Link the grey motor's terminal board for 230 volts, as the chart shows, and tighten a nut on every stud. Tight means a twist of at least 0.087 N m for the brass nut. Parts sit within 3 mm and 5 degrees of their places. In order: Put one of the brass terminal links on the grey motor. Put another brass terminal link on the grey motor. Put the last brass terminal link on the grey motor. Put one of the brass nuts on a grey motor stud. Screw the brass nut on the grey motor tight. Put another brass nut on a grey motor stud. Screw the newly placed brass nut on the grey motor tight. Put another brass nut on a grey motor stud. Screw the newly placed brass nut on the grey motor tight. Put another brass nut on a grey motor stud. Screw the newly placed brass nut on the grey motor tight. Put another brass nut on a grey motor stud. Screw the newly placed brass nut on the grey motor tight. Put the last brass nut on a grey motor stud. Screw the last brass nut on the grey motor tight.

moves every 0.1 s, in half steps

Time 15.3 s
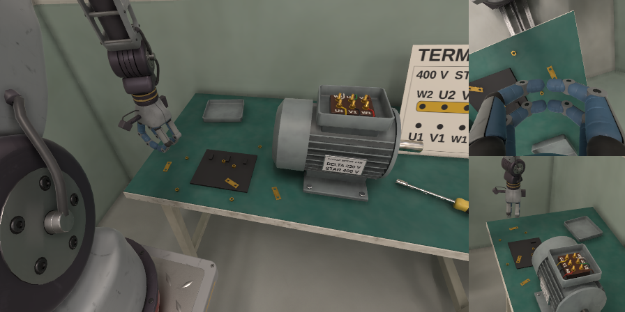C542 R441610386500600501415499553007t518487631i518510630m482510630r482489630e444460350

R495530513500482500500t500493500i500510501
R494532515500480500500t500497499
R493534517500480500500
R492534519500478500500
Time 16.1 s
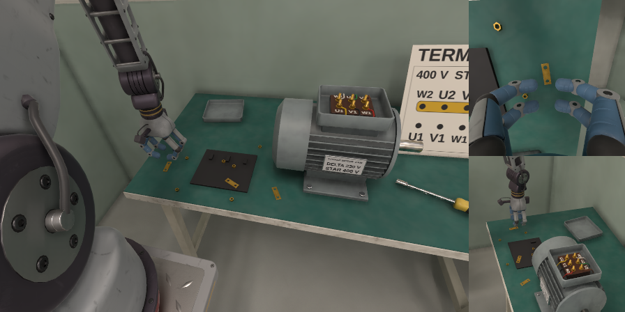C542 R439625392500600500403500526024t518480630i518520631m482520631r482480631e442473360

R502528501500484500500
R500524500500488500500
R500516500500492500500
hold
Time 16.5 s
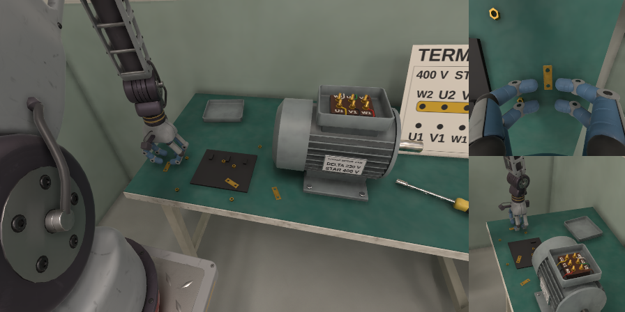C542 R439630392500600500401500517024t518480630i518520631m482520631r482480631e442477363

hold
R496506500
R494512499
R496514498
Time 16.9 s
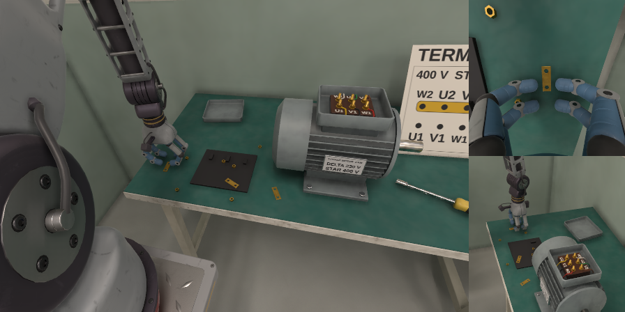C542 R438631392500600500401500516024t518480630i518520631m482520631r482480631e441478364

R500510500
R500506500
R500502500
hold
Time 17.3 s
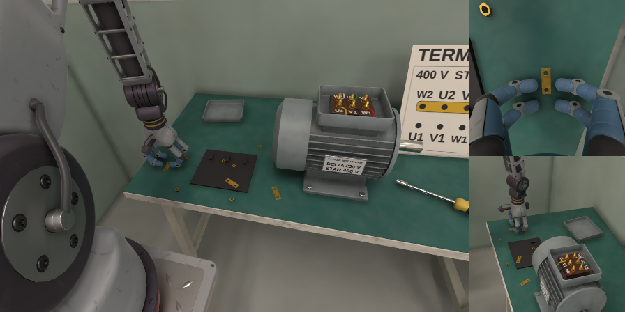C542 R438633392500600500401500517024t518480630i518520631m482520631r482480631e441480364

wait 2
R500502500
hold
R500502500
R500502500
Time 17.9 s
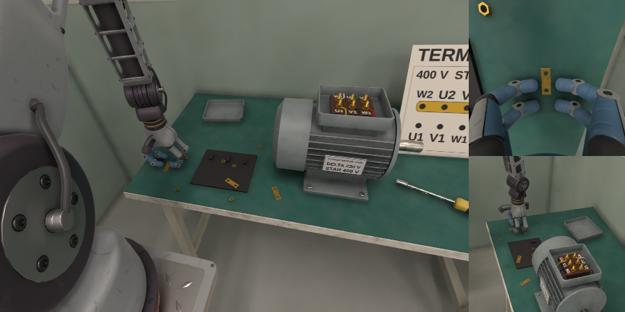C542 R438633392500600500401500517024t518480630i518520631m482520631r482480631e441480365

R500504500
R500504500
hold
hold
Rm500501500
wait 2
Rt500504500i500496500m500497500r500503500
Rt500505500i500495500m500495500r500505500
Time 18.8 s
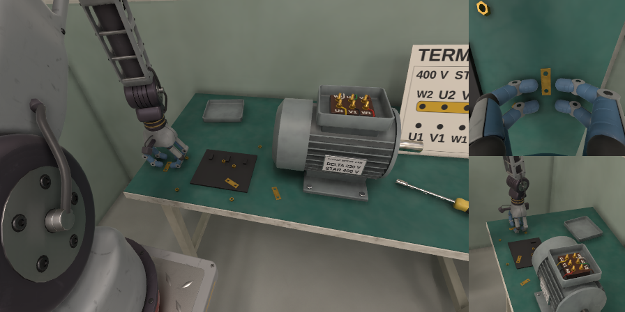C542 R438633392500600500401500517023t518481630i518520630m482520630r482480630e441480365

Ri500495500
Rt500503500i500495500m500495500r500505500
Rt500502500i500495500m500495500r500505500
R500504500t500503500i500495500r500505500
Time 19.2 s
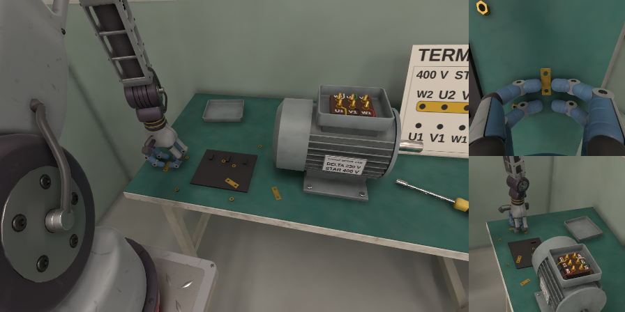C542 R438633392500600500401500517012t518486630i518513630m482514630r482486630e441480365

Rt500503500i500495500m500495500r500505500
R500502500t500503501i500496501m500496501r500504501
Rt500498500i500501500m500496500r500504500
Rm500495500r500505500
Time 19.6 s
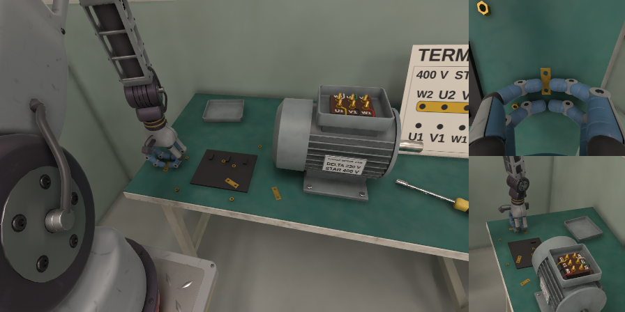C542 R438633392500600500401500517008t518487631i518511631m482509631r482491631e441480365

Rt500501499i500498499m500499499r500501499
Rt500504499i500495498m500497498r500503498
hold
Ri500495498
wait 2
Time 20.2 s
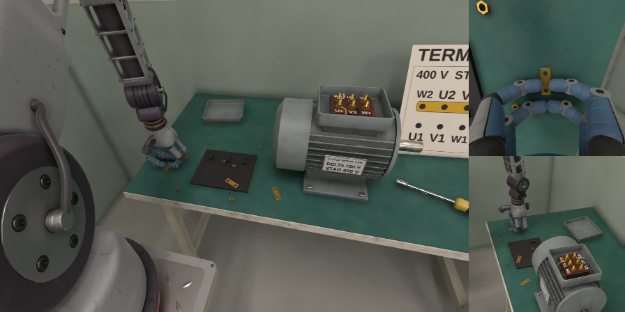C542 R438633392500600500401500517008t518487630i518511630m482507629r482493629e441480365

R500494500
R498490499
R498486499
R500484500
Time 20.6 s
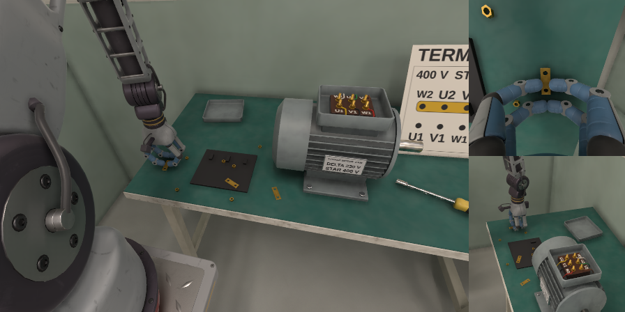C542 R438631392500600500401500517008t518487631i518511631m482507629r482493629e441479364

R500482500
R500484500
R498484499
R498486499
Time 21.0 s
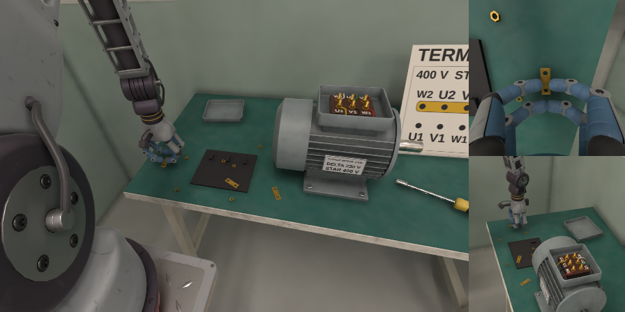C542 R438627392500600500401500517008t518487631i518511631m482507629r482493629e441476362

R500492500
hold
hold
hold
R504500500
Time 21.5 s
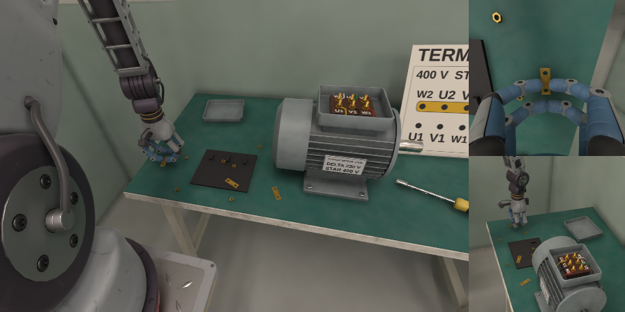C542 R438627392500600500401500517008t518487631i518511631m482507629r482493629e441475361

R509500500
R512500502
R514500503500502500500
R514500503
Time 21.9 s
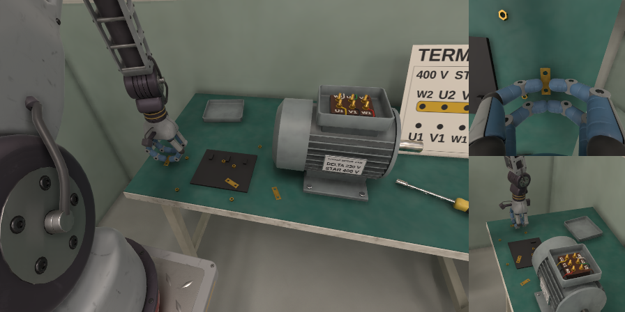C542 R441627392500600500402500517008t518487631i518511631m482507629r482493629e443475362

R514500503
R516500504500502500500
R519500503
R519500503
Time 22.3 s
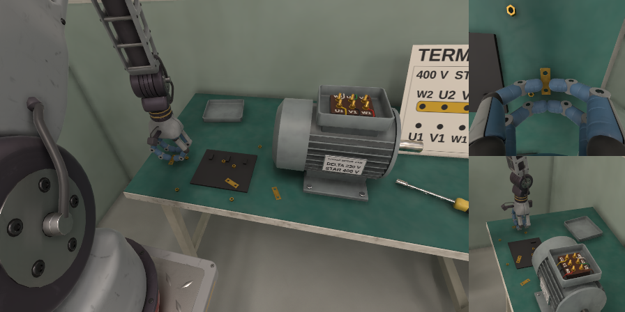C542 R445627393500600500402500518008t518487631i518511631m482507629r482493629e445475362

R520500504
R520500504500502500500
R523500503
R522500505500502500500
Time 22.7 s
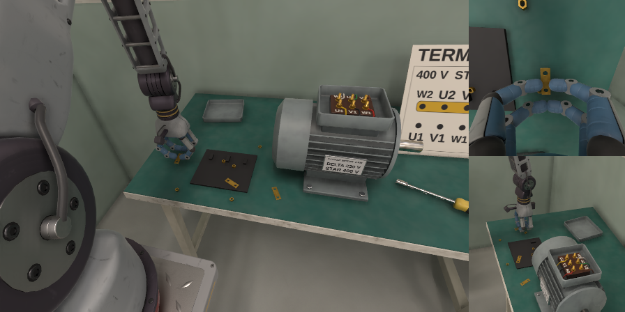C542 R449627394500600500402500519008t518487631i518511631m482507629r482493629e449475362

R520500504
R521500502500502500500
R524500502
R523500503500502500500
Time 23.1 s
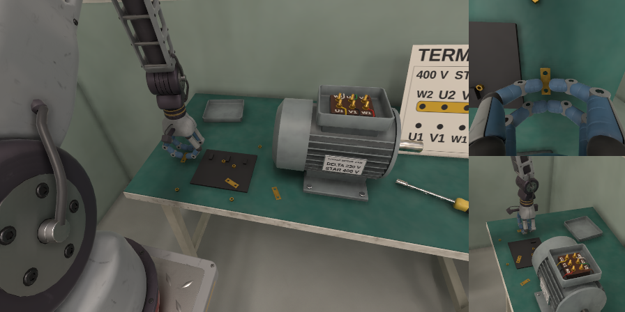C542 R454627395500600500402500521008t518487631i518511631m482507629r482493629e452475362

R523502503
R525502504500502500500
R525500504
R524500506500502500500
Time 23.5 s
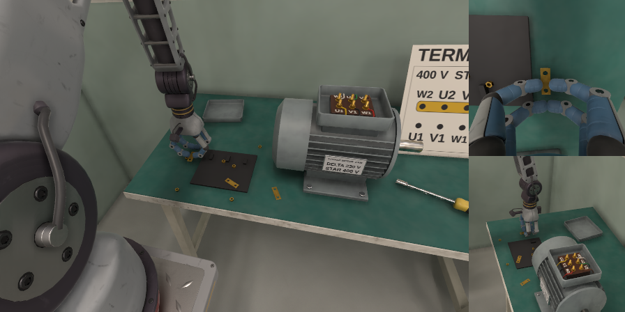C542 R459627395500600500402500522008t518487631i518511631m482507629r482493629e456476362

R522500505
R523500503501502498500
R523500503
R521500502500502500500
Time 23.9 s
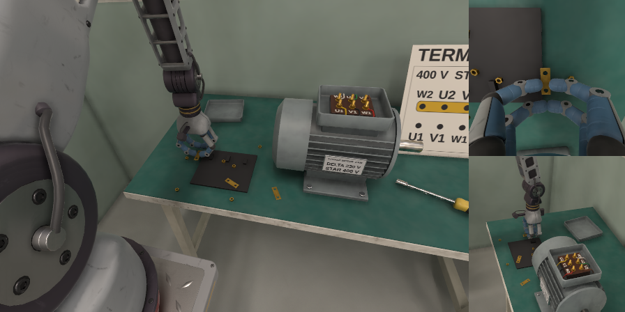C542 R464627396500600500403500523008t518487631i518511631m482507629r482493629e460476362

R519500503
R519500503500502500500
R520500504
R519500503500502500500
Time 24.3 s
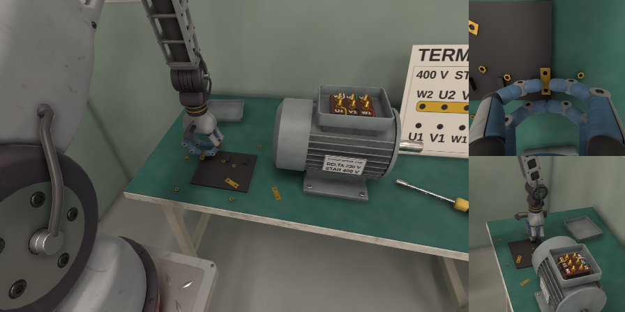C542 R468627397500600500403500524008t518487631i518511631m482507629r482493629e463477362

R517500502500502500500
R517500502
R519500503500502500500
R517500502
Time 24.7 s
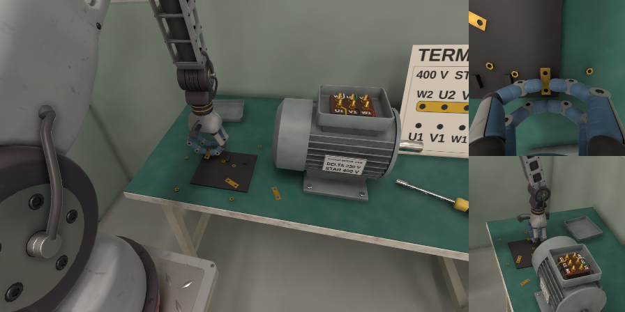C542 R472627398500600500403500526008t518487631i518511631m482507629r482493629e465477362

R512500502
R512500502
R511500501
R506500501
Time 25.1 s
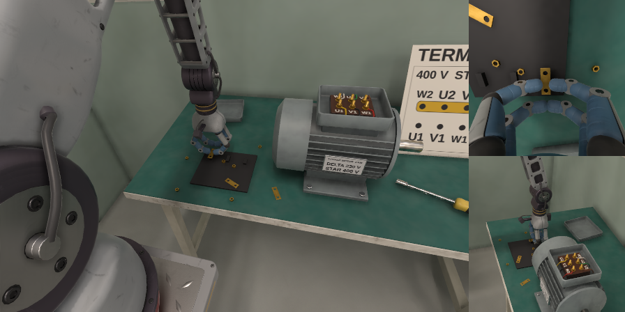C542 R474627398500600500403500526008t518487631i518511631m482507629r482493629e467477362

hold
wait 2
R499502502t500504497i500496498
R496506500
R494508499
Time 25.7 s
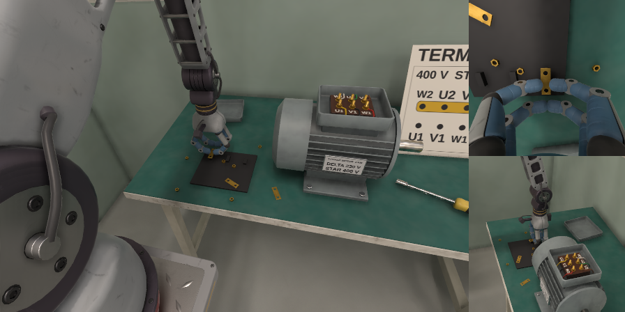C542 R474628398500600500403500526008t518487630i518512631m482507629r482493629e467478362

R496510500
R497510501
R498508499
R500506500
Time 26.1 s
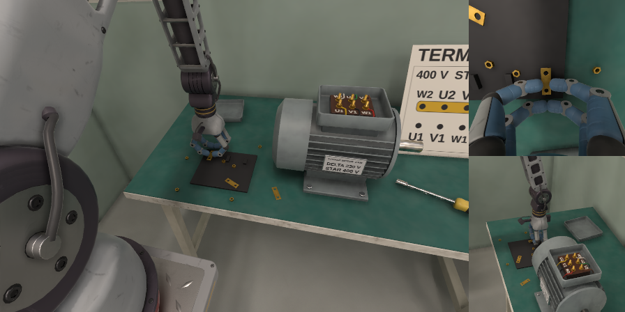C542 R473630398500600500403500526008t518487630i518512631m482507629r482493629e467479363

hold
R500500500
hold
hold
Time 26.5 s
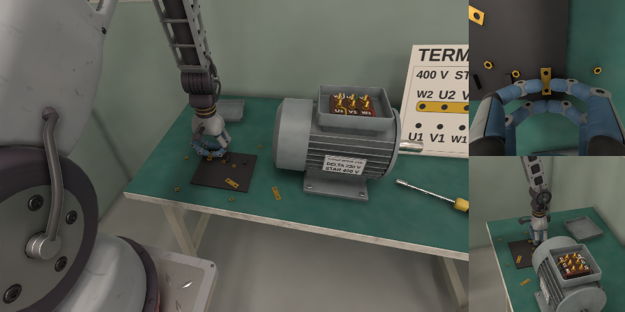C542 R473630398500600500403500526008t518487630i518512631m482507629r482493629e467479363

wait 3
Rt500502499i500496498m500499499r500501499
Rt500501500i500499500m500499500r500501500
Rt500499500i500501500m500501500r500499500
hold
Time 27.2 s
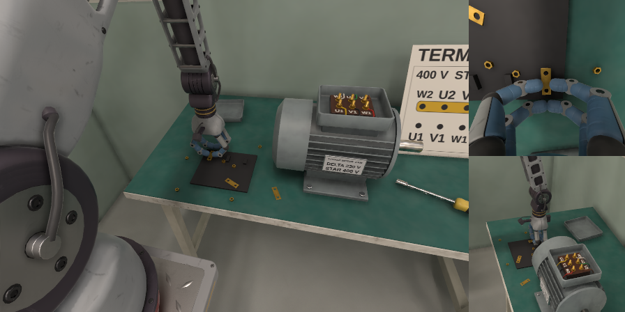C542 R473630398500600500403500526009t518487630i518512631m482507630r482493630e467479363

Rt500498500i500502500m500501500r500499500
Rt500497500i500503500m500505500r500495500
Rt500494500i500506500m500509501r500490501
Rm500510501r500490501
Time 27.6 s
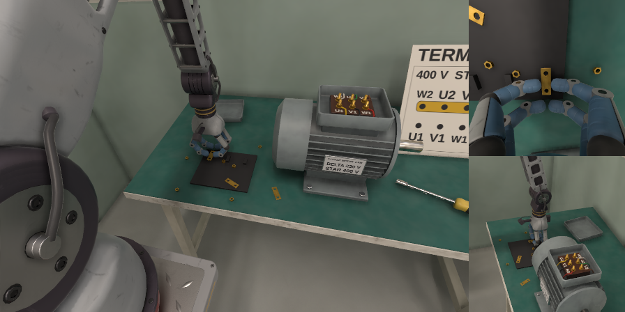C542 R473630398500600500403500526015t518484630i518515631m482511630r482488630e467479363

Rt500498501
hold
hold
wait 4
R502502501
